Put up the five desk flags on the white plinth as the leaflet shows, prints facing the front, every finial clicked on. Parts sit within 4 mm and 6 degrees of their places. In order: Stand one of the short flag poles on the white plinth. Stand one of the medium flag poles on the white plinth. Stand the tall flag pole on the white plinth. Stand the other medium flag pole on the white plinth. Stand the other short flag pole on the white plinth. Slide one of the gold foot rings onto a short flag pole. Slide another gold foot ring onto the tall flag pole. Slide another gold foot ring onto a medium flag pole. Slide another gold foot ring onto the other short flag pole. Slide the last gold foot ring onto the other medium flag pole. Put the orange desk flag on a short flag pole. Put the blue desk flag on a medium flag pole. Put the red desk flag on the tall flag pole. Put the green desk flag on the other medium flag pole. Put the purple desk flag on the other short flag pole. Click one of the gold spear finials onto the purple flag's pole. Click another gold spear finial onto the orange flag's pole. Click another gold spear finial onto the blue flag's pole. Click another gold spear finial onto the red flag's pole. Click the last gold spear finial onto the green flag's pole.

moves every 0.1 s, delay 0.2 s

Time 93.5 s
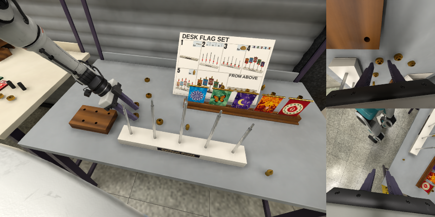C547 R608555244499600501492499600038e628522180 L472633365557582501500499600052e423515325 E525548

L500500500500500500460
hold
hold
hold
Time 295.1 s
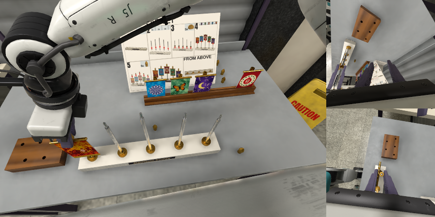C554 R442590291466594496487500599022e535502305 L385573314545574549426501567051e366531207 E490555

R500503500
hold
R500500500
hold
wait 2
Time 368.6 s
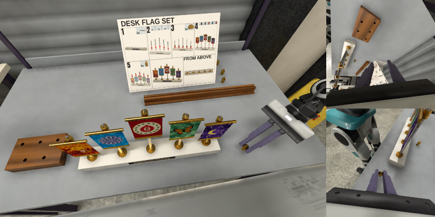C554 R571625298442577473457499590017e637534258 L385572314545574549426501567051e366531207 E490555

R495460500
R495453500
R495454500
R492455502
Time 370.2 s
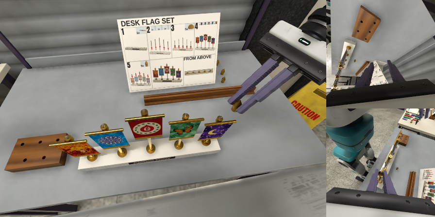C554 R541570302442577471456501590017e633527269 L385572314545574549426501567051e366531207 E490555

R500513500
R499506500
hold
hold
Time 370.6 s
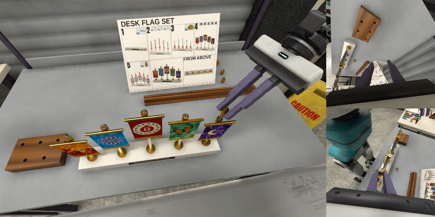C554 R539578302441576472457500590017e632528270 L385573314545574549426501567051e366531207 E490555

hold
R500501501
hold
R500502501
R501502501
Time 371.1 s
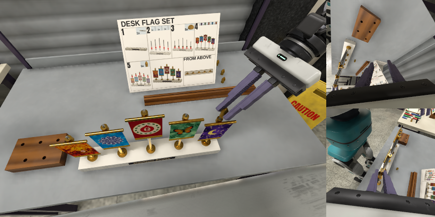C554 R539578303441576472457500590017e633528270 L385573314545574549426501567051e366531207 E490555

hold
hold
hold
R500501502
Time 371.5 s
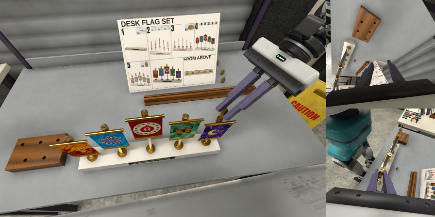C554 R539579303442576472457500590017e632528270 L385573314545574549426501567051e366531207 E490555

R500502503
hold
hold
hold
hold
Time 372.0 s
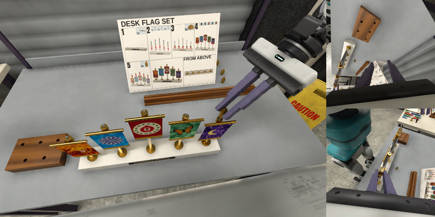C554 R539580304442576472457500590017e632528271 L385573314545574549426501567051e366531207 E490555

R501501501
R501502501
hold
R500501500
R500502500
R500502500
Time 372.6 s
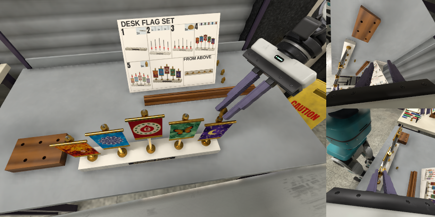C554 R539580304442576472457500590017e632528270 L385573314545574549426501567051e366531207 E490555

R500502500
hold
R500502500
R500503500
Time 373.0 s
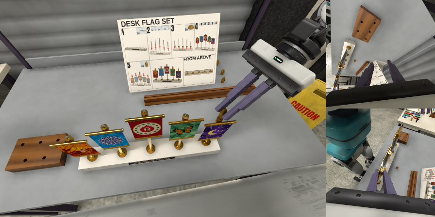C554 R539581304441576472457500590017e632529270 L385573314545574549426501567051e366531207 E490555

R500500500
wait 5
R499499499
R499498499
R500496499
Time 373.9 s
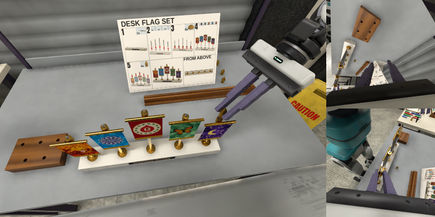C554 R539581304442576472457500590017e632529271 L385573314545574549426501567051e366531207 E490555

R500496499
R501499499
R501502500
R501503500
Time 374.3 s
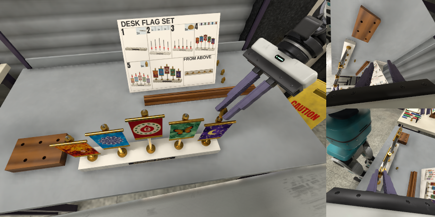C554 R539580303442576472457500590017e632528270 L385573314545574549426501567051e366531207 E490555

R500502499
R500501499
hold
hold
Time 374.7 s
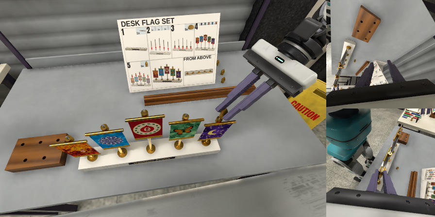C554 R539580303442576472457500590017e632529270 L385573314545574549426501567051e366531207 E490555

R500499500
R499498499
hold
R499501500
hold
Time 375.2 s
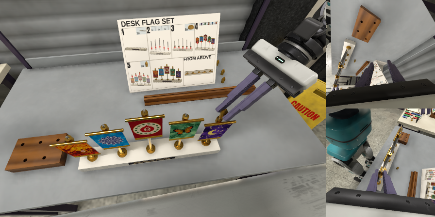C554 R539580303442576472457500590017e633529270 L385573314545574549426501567051e366531207 E490555

R500502500
hold
hold
hold
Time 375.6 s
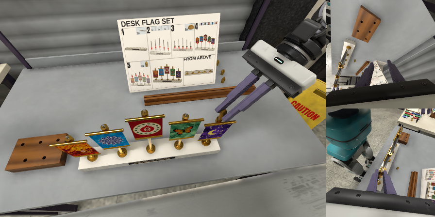C554 R539581303442576472457500590017e632529270 L385573314545574549426501567051e366531207 E490555

hold
hold
R500501500
R500502500
R500502500
hold
R500500500
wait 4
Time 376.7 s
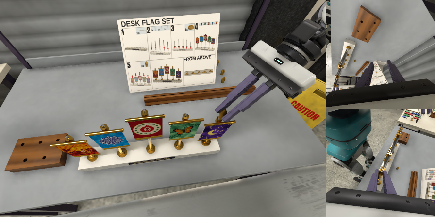C554 R539581303441576472457500590017e632529270 L385573314545574549426501567051e366531207 E490555

hold
R500499500
hold
R500499501
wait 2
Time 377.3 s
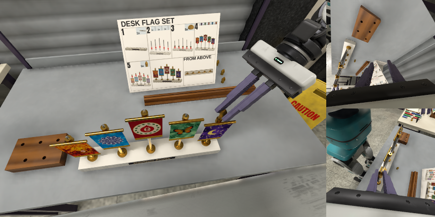C554 R539581303442576472457500590017e632529270 L385573314545574549426501567051e366531207 E490555

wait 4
R501501501
hold
R500501500
R500501500
R500501500
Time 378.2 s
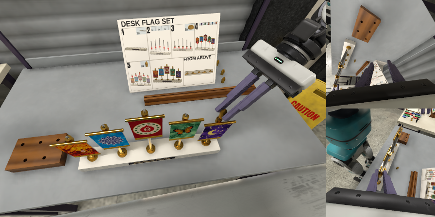C554 R539581303441576472457500590017e632529270 L385573314545574549426501567051e366531207 E490555

R500501500
R500502500
R499502501
R500500500
R500500500
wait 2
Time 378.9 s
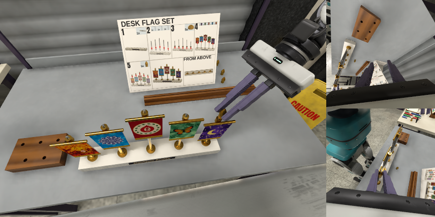C554 R539581303441576472457500590017e632529270 L385573314545574549426501567051e366531207 E490555

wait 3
R499498499
R499497498
R499498499
R499500500
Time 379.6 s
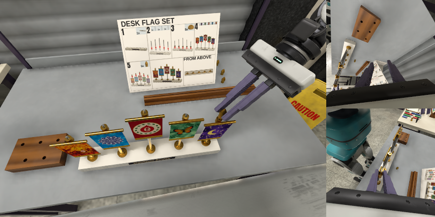C554 R539580303442576472457500590017e632529270 L385573314545574549426501567051e366531207 E490555

R500502500
hold
R500501500
R500501500
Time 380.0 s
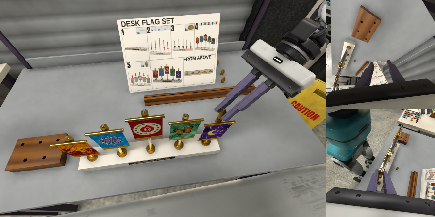C554 R539581303442576472457500590017e632529271 L385573314545574549426501567051e366531207 E490555

R500502501
hold
R500501500
hold
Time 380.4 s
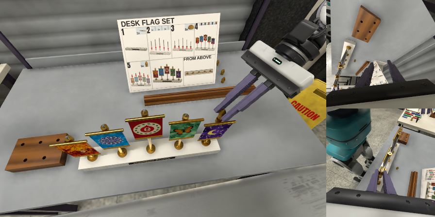C554 R538581303442576472457500590017e632529271 L385573314545574549426501567051e366531207 E490555

R500501500
hold
R499501500
hold
R499501500
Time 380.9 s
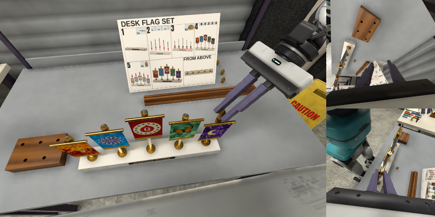C554 R538582303442576472457500590017e632529271 L385573314545574549426501567051e366531207 E490555

R500501500
R501501500
R501501500
R500502500
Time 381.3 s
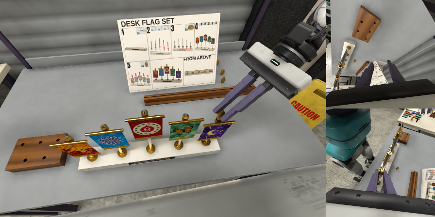C554 R538582303442576472457500590017e632529271 L385573314545574549426501567051e366531207 E490555

hold
R500501500
hold
R501501500
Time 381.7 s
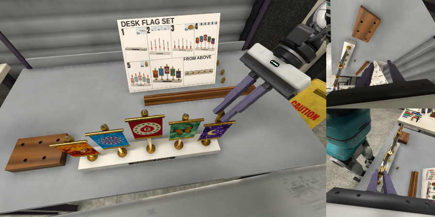C554 R538583303442576472457500590017e632529271 L385573314545574549426501567051e366531207 E490555

hold
R500501500
hold
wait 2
R500501501
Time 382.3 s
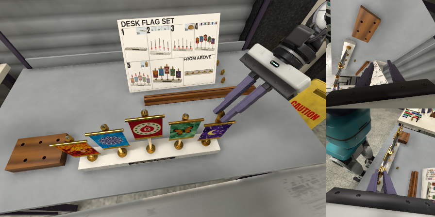C554 R538583303441576472457500590017e632529271 L385573314545574549426501567051e366531207 E490555

R500502501
hold
R500502500
R500502500
R500503500
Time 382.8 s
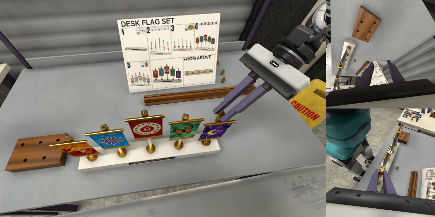C554 R538583304441576472457500590017e632529271 L385573314545574549426501567051e366531207 E490555

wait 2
R500504500
hold
R500505500
R501505499
R501506499
hold
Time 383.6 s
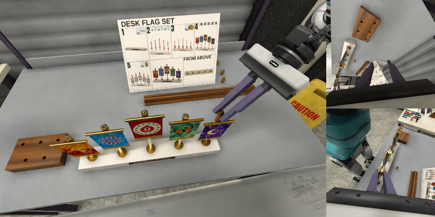C554 R538583304441576472457500590017e632529271 L385573314545574549426501567051e366531207 E490555

R501507500
hold
hold
R501508500
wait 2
R500509499
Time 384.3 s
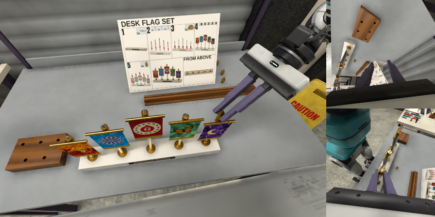C554 R538583304440575472457499590017e632529271 L385573314545574549426501567051e366531207 E490555

hold
R501509499
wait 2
R501506500
R501503499
R501501499
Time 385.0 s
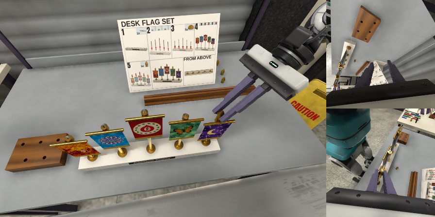C554 R538583304440575472457499590017e632530271 L385573314545574549426501567051e366531207 E490555

R500499499
R500497499
R500495500
hold
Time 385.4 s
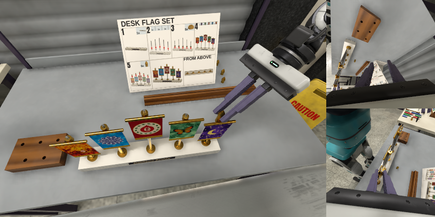C554 R539583304441576472457500590017e632529271 L385573314545574549426501567051e366531207 E490555

hold
hold
hold
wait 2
R500501499
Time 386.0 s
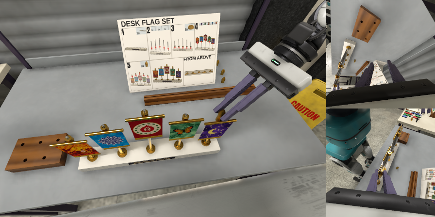C554 R538582304441576472457500590017e632529271 L385573314545574549426501567051e366531207 E490555

R500502500
R500502501
R500502501
R500502500
hold
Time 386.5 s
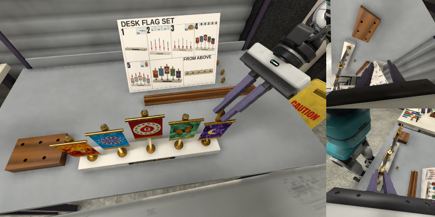C554 R538583304441576472457500590017e632529271 L385573314545574549426501567051e366531207 E490555

R500502499
R500503500
R500500500
hold
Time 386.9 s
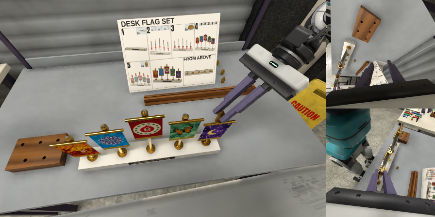C554 R538583304441576472457500590017e632529271 L385573314545574549426501567051e366531207 E490555

hold
hold
hold
hold
R500500500500500500524
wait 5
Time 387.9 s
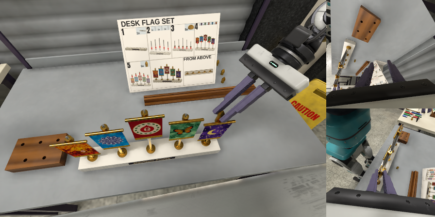C554 R538583304441576472457500590017e632529271 L385573314545574549426501567051e366531207 E490555

hold
R501494500
R501485500
R499474501
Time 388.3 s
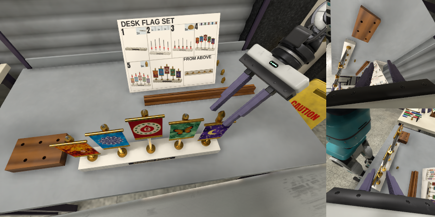C554 R538583304441576472457500590041e632529271 L385573314545574549426501567051e366531207 E490555

R498466502
R499474502
R499490501
hold
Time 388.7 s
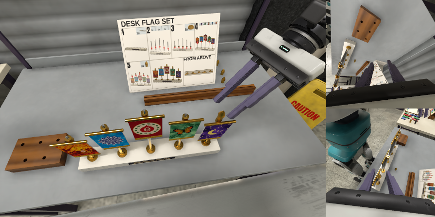C554 R538573304441576472457500590041e632528271 L385573314545574549426501567051e366531207 E490555

hold
R494500516500498500500
R487499533500496500500
R484501539500495500500
